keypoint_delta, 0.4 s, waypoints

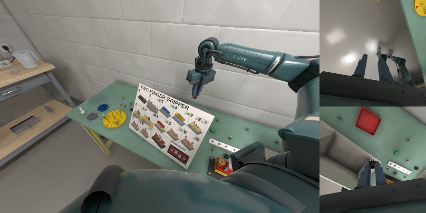R 182 325 432, 1 100 -1, 97 -1 24, 13. L -458 262 125, 0 100 0, 93 0 37, 28. Base. Head -22 44. Camera 592, 0 69 72, 100 0 0

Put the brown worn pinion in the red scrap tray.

R491617590509500510486500493 L500500500 B500500500 E500500
